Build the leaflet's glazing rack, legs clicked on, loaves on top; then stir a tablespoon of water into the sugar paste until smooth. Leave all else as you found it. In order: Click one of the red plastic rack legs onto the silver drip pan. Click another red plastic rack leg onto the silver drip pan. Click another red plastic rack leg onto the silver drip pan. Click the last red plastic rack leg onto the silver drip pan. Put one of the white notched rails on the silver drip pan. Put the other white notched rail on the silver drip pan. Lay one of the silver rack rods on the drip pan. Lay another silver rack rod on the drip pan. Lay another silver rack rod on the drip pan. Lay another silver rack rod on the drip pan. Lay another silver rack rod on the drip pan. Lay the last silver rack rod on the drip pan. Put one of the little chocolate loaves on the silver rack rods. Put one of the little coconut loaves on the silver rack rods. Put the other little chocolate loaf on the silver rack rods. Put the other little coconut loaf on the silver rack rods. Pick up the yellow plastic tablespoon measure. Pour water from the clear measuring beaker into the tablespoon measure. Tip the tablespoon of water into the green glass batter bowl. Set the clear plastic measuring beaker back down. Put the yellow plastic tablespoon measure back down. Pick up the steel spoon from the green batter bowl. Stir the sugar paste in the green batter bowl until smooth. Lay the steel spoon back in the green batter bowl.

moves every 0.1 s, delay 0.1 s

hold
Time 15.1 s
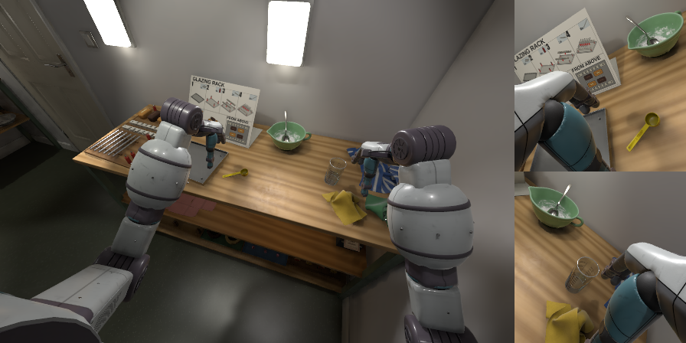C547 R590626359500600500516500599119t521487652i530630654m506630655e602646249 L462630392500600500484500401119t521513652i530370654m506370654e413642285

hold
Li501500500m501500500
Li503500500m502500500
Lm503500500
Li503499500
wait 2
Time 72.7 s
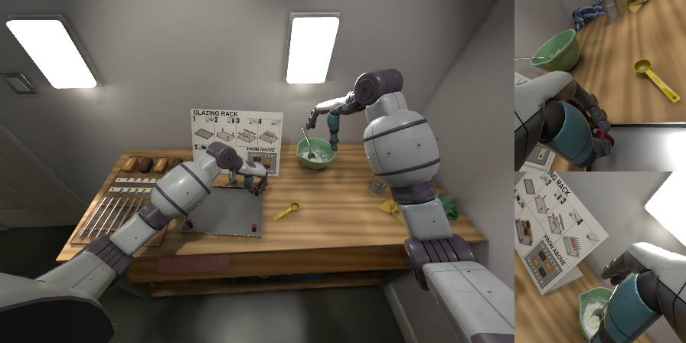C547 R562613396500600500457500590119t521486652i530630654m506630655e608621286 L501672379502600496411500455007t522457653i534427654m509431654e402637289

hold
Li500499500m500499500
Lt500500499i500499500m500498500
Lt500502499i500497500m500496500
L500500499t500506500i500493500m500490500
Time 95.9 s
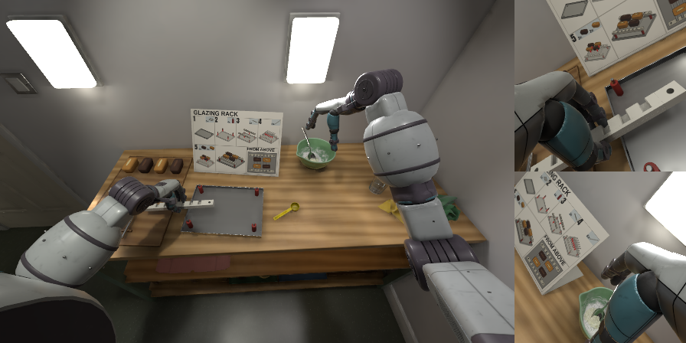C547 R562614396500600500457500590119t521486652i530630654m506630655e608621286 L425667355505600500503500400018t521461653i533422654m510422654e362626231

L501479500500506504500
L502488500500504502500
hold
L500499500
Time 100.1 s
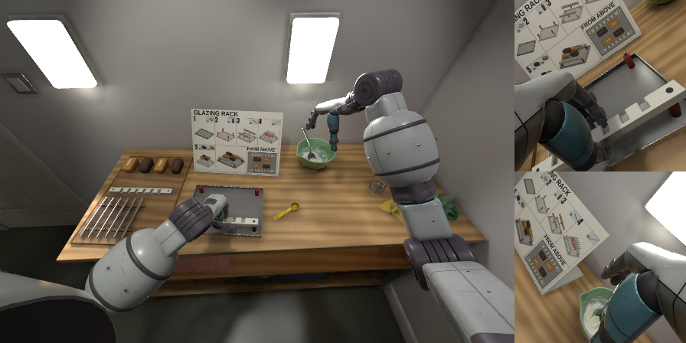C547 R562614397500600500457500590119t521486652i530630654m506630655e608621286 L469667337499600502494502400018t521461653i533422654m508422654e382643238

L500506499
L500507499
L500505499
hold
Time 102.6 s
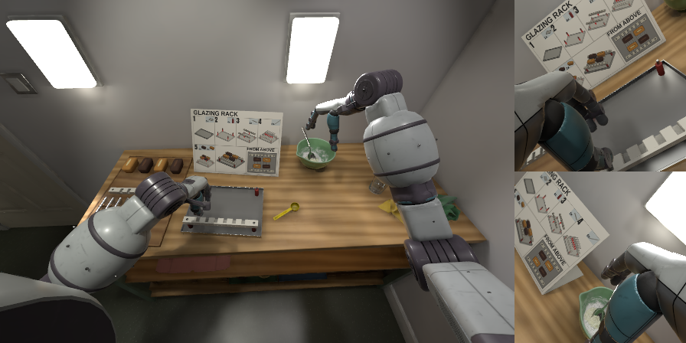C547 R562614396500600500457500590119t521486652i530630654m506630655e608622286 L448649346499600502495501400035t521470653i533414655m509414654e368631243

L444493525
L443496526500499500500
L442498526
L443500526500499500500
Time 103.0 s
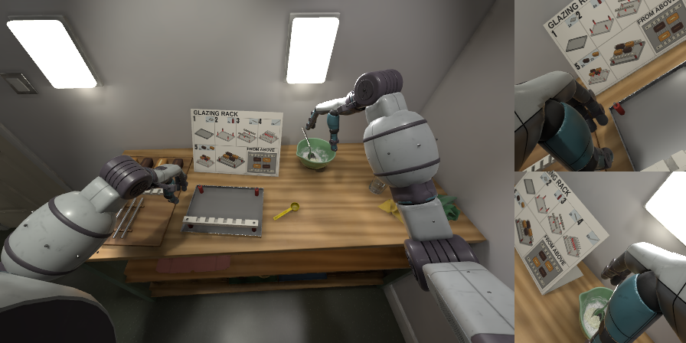C547 R562614396500600500457500590119t521486652i530630654m506630655e608622286 L424647356499600501496501400035t521470653i533414655m509414654e356619239

L444502526
L445503526500499500500
L445503526
L446505527
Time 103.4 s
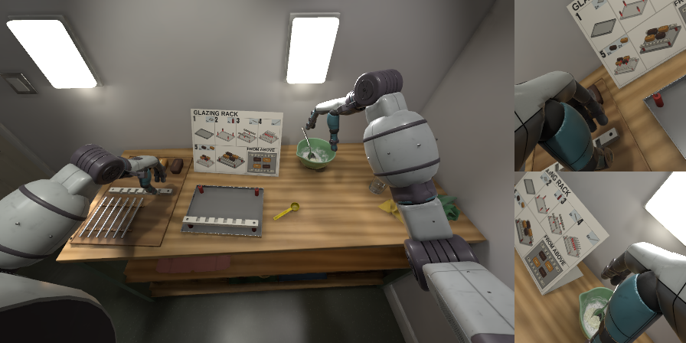C547 R562614396500600500457500590119t521486652i530630654m506630655e608622286 L401648367500600500496500400035t521470653i533414655m509414654e351612238

L447506528500499500500
L448510528
L452519525
L459529519
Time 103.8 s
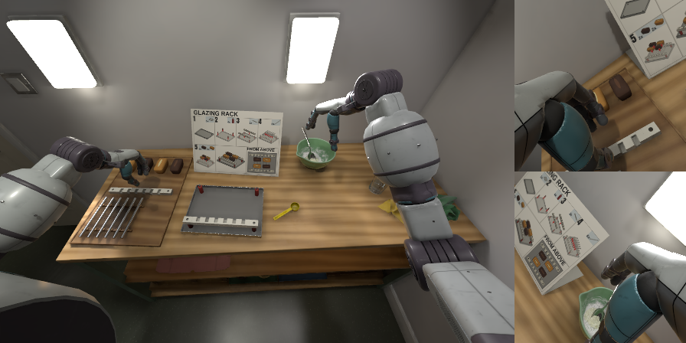C547 R562614396500600500457500590119t521486652i530630654m506630655e608622286 L382651377500600500497500400035t521470653i533414655m509414654e349608241

L474532511
L487529504
L497521500
L500512498
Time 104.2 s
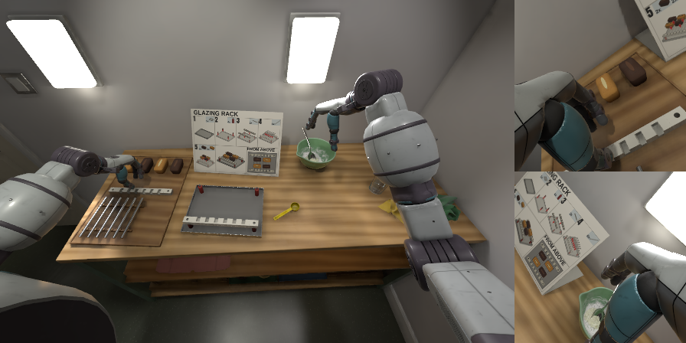C547 R562614396500600500457500590119t521486652i530630654m506630655e608621286 L372664381500600500497500400035t521470653i533414655m509414654e350610243

L501504499
hold
hold
L500508500
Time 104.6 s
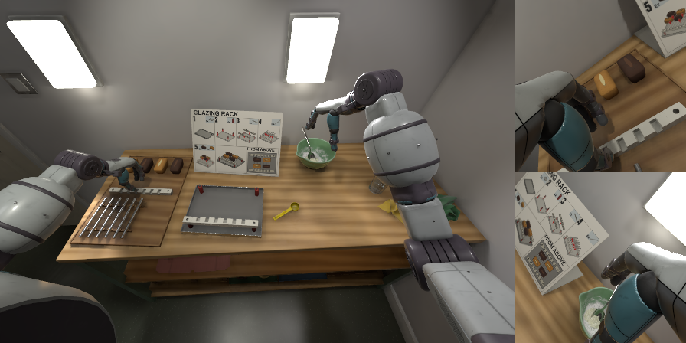C547 R562614396500600500457500590119t521486652i530630654m506630655e608621286 L372665381500600500497500400035t521470653i533414655m509414654e351611242

L500516499
L500520498
L500519498
L500518499
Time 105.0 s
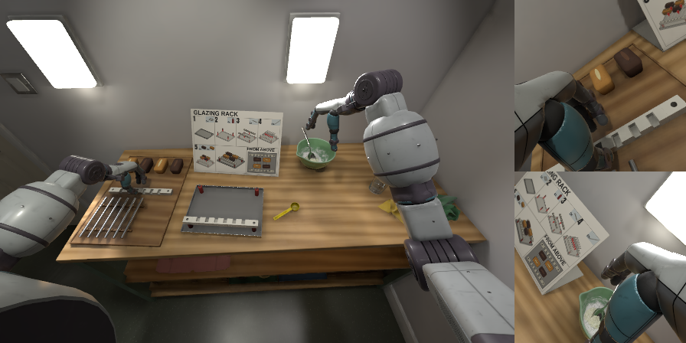C547 R562614396500600500457500590119t521486652i530630654m506630655e608622286 L372671380500600500497500400035t521470653i533414655m509414654e352613242

L500518499
L500513500500500500500
L500509500
hold
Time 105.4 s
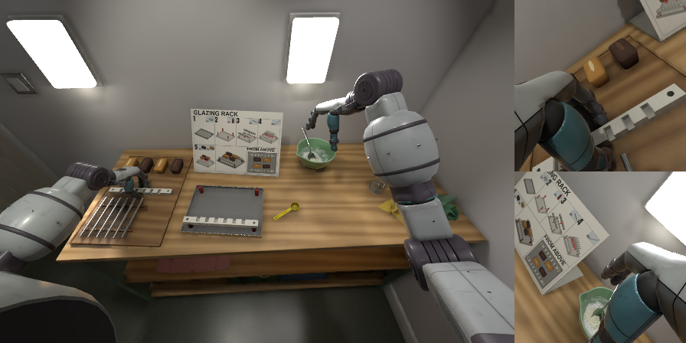C547 R562614396500600500457500590119t521486652i530630654m506630655e608621286 L372677380500600500497500400036t521470653i533414654m509414654e354616242

L500503499
Lt501500501
Lt501501501
Lt501500501i500501500m500502500
Lt500497500i500505500m500505500
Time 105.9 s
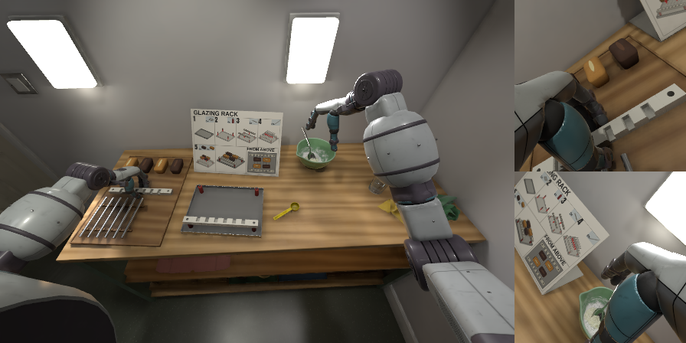C547 R562614397500600500457500590119t521486652i530630654m506630655e608622286 L372677380500600500497500400035t521469653i533414654m509414654e354616242

Lt500495500
Li500505500m500505500
Lt500495500i500505500m500505500
Lt500494500i500505500m500505500
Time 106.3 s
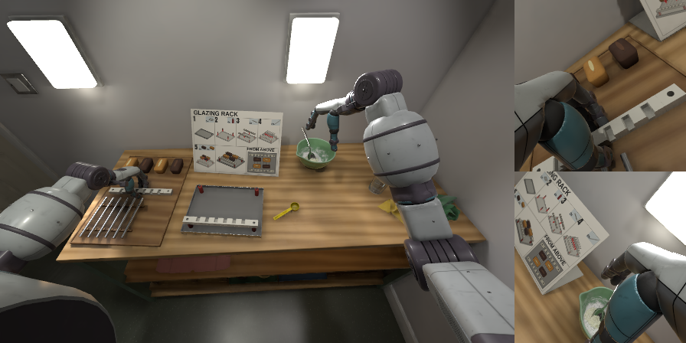C547 R562614397500600500457500590119t521486652i530630654m506630655e608622287 L372677380500600500497500400027t521468654i534420655m509420655e354615242

Lt500493500i500505500m500505500
Lt500492499i500505500m500505500
Lt500491499i500505500m500505500
Lt501492498i500502499m500502499
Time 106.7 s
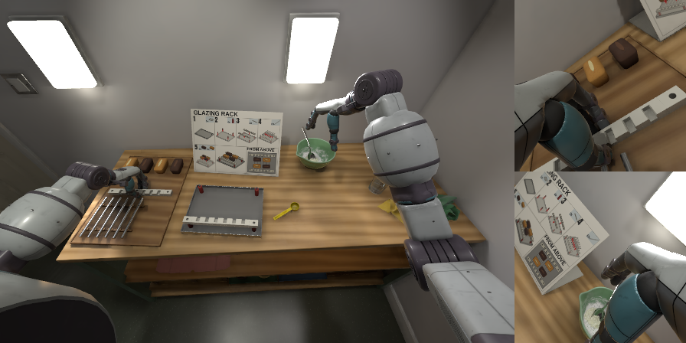C547 R562614397500600500457500590119t521486652i530630654m506630655e608622287 L372677380500600499497499400021t521466654i534424655m509425655e354615242

Lt502484496i499505498m500505497
Lt502476493i498508497m499508496
Lt503474492i498509497m499509496
Li498510497m499510496
hold
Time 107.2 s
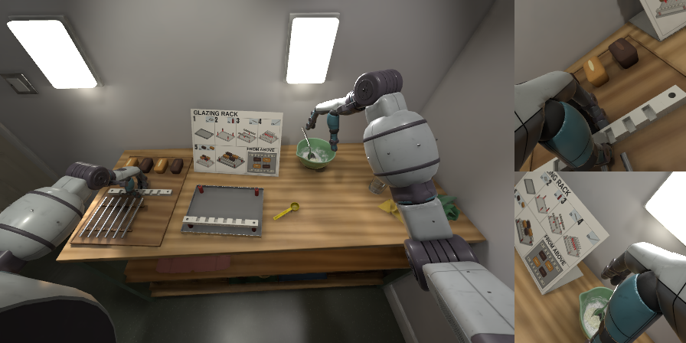C547 R562614397500600500457500590119t521486652i530630654m506630655e608622287 L372677380500600499497499400019t521464654i533425654m509425654e354615242

hold
L500503501
L500498501
L500492501
L500481501
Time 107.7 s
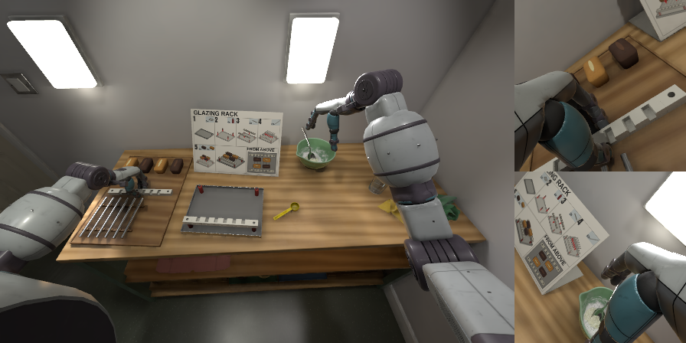C547 R562614396500600500457500590119t521486652i530630654m506630655e608622286 L372676380500600500497500400018t521463653i533425655m509425655e353615242

L500473501
L500470500
L500473499
L500483500
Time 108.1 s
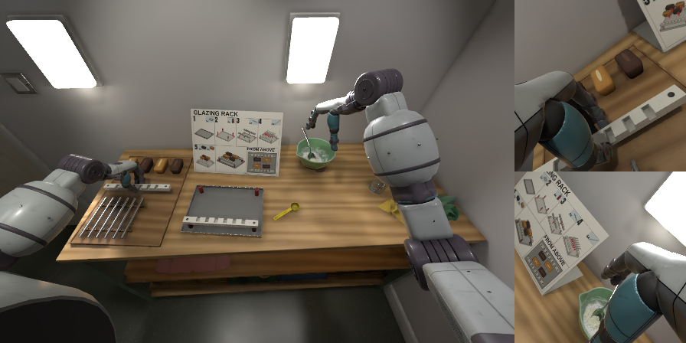C547 R562613396500600500457500590119t521486652i530630654m506630655e608621286 L372666380500600500497500400018t521463653i533424655m509425655e350611242

L500494500
hold
Lt502477493i499511496
L501498500
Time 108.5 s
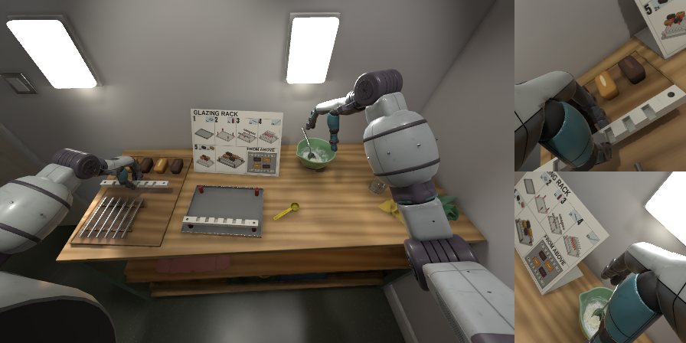C547 R562614396500600500457500590119t521486652i530630654m506630655e608621286 L372663380500600500497500400018t521463653i533424655m509425655e350610242

L506489499
L514481499
L534484499
L553493499
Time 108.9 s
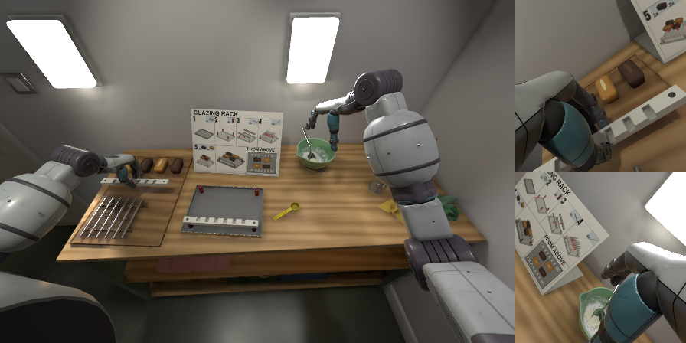C547 R562613396500600500457500590119t521486652i530630654m506630655e608621286 L376658380500600500497500400018t521464653i534425655m509425655e350609243

L564500500
L564500501500501500500
L563500500
L561499499
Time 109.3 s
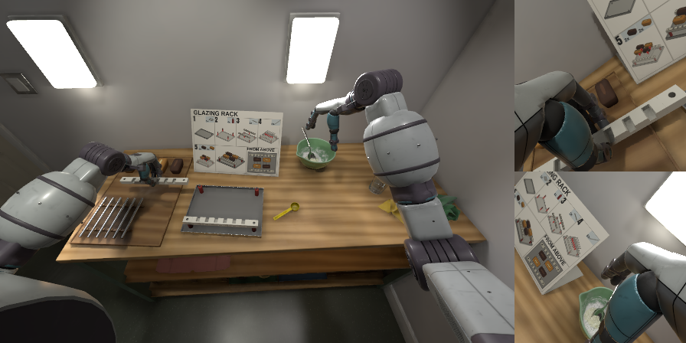C547 R562614396500600500457500590119t521486652i530630654m506630655e608621286 L402657380500600500497500400018t521464653i534425655m509425655e357618250

L560500499500501499500
L560500500
L561500500
L563500501500501500500
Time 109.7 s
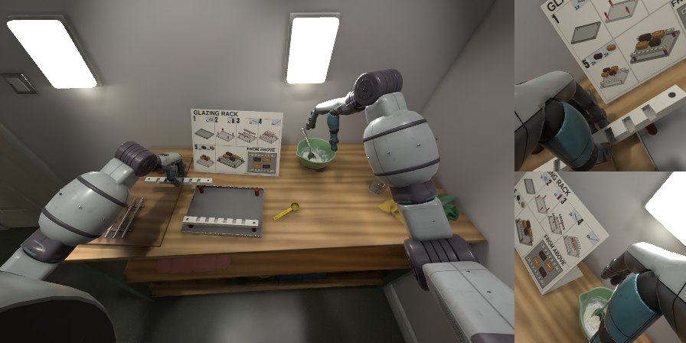C547 R562614396500600500457500590119t521486652i530630654m506630655e608621286 L427657380500600500496500400018t521464653i534425655m509425655e369628259

L563502500
L562502500
L561501501
L559499502500501500500
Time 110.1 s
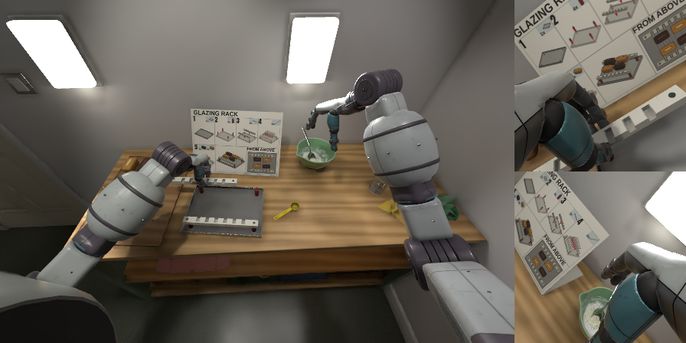C547 R562614396500600500457500590119t521486652i530630654m506630655e608621286 L450658380500600500495500400018t521464653i534425655m509425655e380635266

L548498502
L535499502
L521499501
L511499500
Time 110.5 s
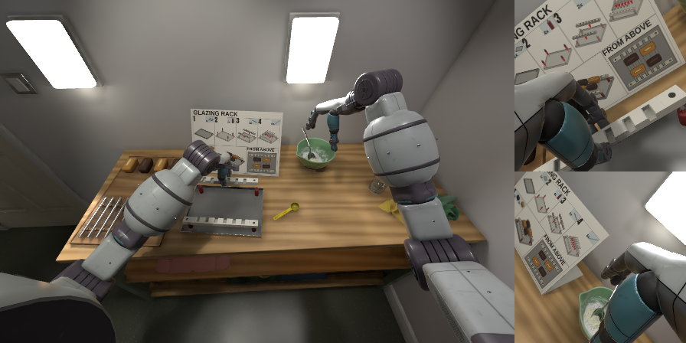C547 R562614396500600500457500590119t521486652i530630654m506630655e608621286 L471658381500600500495500400018t521464653i534425655m509425655e396641275

L503500499
hold
hold
L500499500
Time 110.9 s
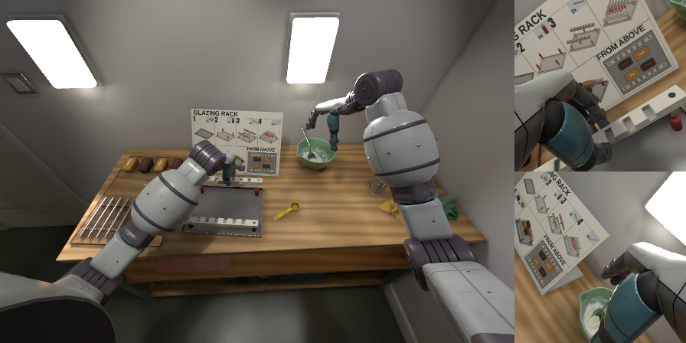C547 R562614396500600500457500590119t521486652i530630654m506630655e608621286 L473658381500600500495500400018t521464653i534425655m509425655e397642276

L500500500
L497502498
L495505497501500500500
L495507497502501500500
L496508498
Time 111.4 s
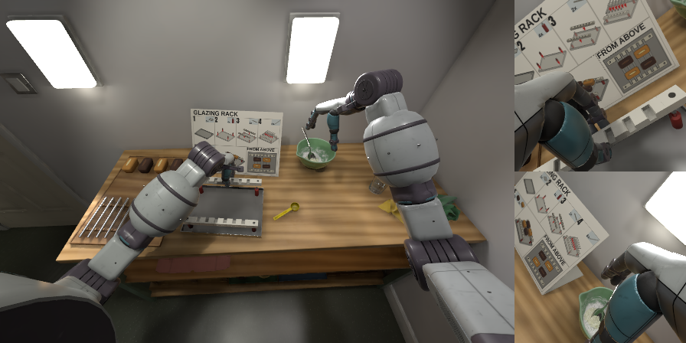C547 R562614396500600500457500590119t521486652i530630654m506630655e608621286 L472659381500600501495501400018t521464653i534425655m509425655e396642274

L498509499501500501500
L499509500m499511495
L500507500
L500505501
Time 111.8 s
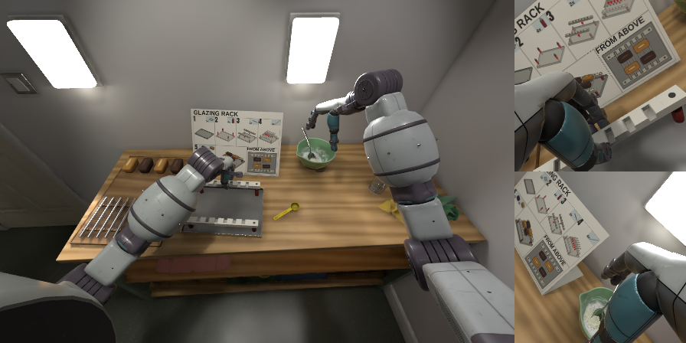C547 R562614396500600500457500590119t521486652i530630654m506630655e608622286 L471663380499600502494502400018t521464653i534425654m509425655e395642271

L500503500
L499502499
hold
L500500499
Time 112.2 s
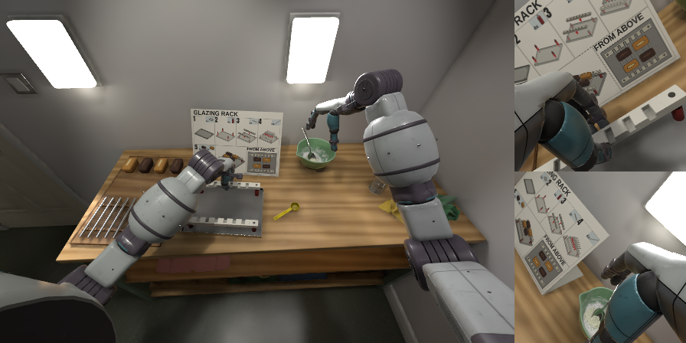C547 R562614396500600500457500590119t521486652i530630654m506630655e608621286 L471664380499600502494502400018t521463653i534425655m509425655e395643271

L501501499
L501502500
hold
L500501501
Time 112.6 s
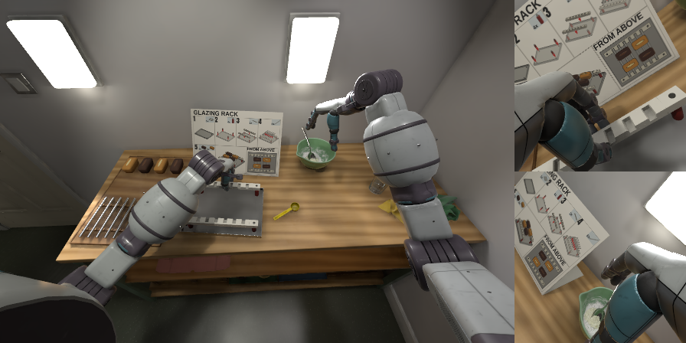C547 R562614396500600500457500590119t521486652i530630654m506630655e608622286 L471665380499600502494502400018t521464653i534425655m509425654e395643271

L499502500
L499505500
L500506499
L500506499
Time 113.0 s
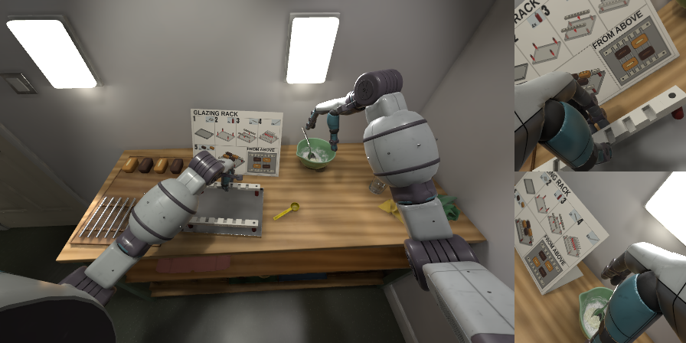C547 R562614396500600500457500590119t521486652i530630654m506630655e608621286 L471666380499600502494502400018t521464653i534425654m509425654e395643270

L500504500
hold
hold
hold
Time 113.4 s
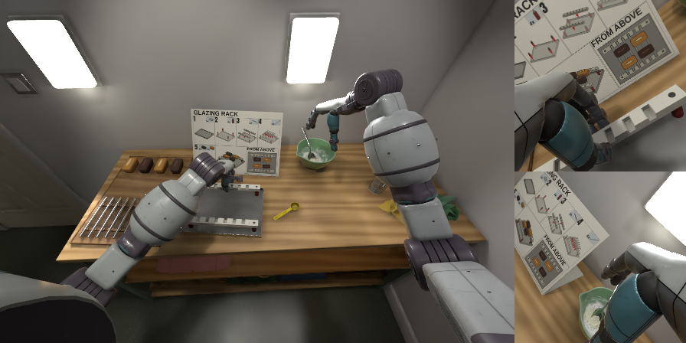C547 R562614397500600500457500590119t521486652i530630654m506630655e608621287 L471667381499600502494502400018t521464653i534425654m509425654e395643270

Lt501483495i499508497m500509496
L500501500t500494499i500503499m500503499
Lt500501500i500499500m500499500
hold
Li500499500m500499500
Lt500500499i500499500m500499500
Lt500502500i500497500m500497500
Lt500506500i500492500m500491500
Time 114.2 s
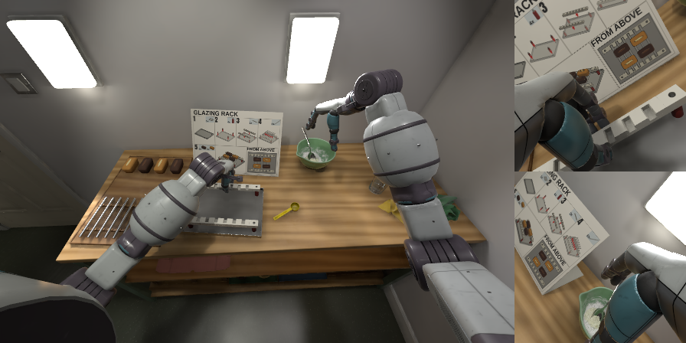C547 R562614396500600500457500590119t521486652i530630654m506630655e608622286 L471667380499600502494502400023t521466653i534423654m509423655e395643270

Lt501507500i500491500m500491500
L500498500t501504500i500494500
L499486499t501500500m500498500
L494474498500503500500
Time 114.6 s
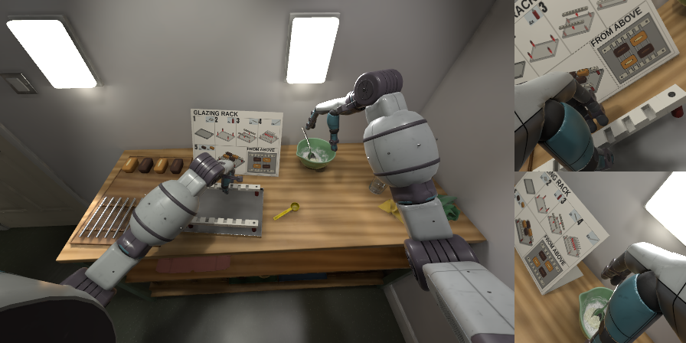C547 R562614396500600500457500590119t521486652i530630654m506630655e608622286 L471667380499600502494502400038t521472653i534414654m509414655e395643270

L477474493500511500500
L458483487499519500500t500499500
L445493482499524500500
L441499480499526499500
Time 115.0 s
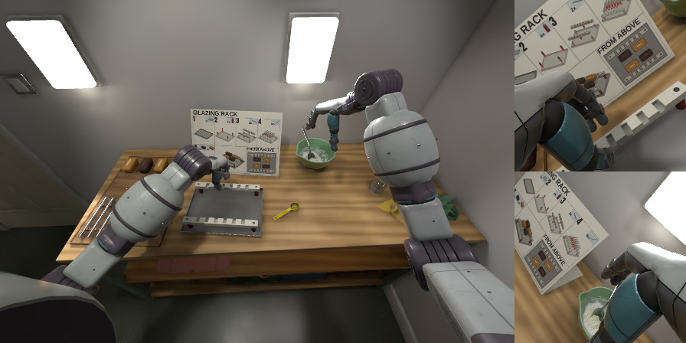C547 R562614396499600500457500590119t521486652i530630654m506630655e608622286 L459658376499600502476502403036t522471653i534414654m509414655e375632265

L442502479499527499500
L444503480499527499500
L443502479499527499500
L441501478498526499500
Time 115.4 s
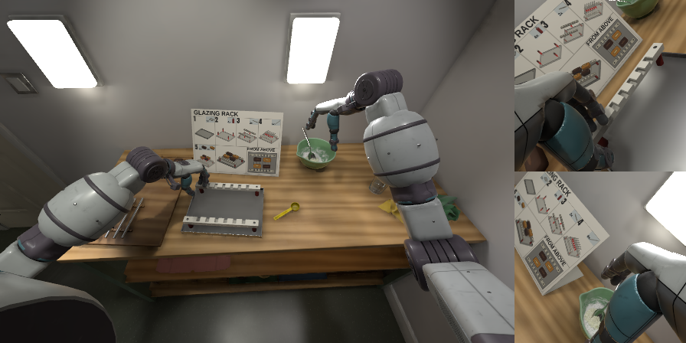C547 R562614396500600500457500590119t521486652i530630654m506630655e608622286 L436658368499600502441501420036t522470653i534414654m509414655e350607254

L440499480498526500500
L440499483499526500500e476452488
L441498483499527500500e485468488
L443498482498527499500
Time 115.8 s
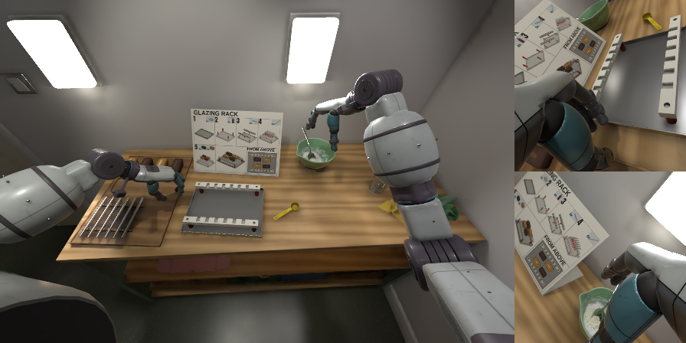C547 R562614397500600500457500590119t521486652i530630654m506630655e608622286 L412658359500600502415501447036t522470653i534414654m509414655e339586247

L444497483498527500500
L445499483498526500500
L446507483498525501500
L450515484498523501500
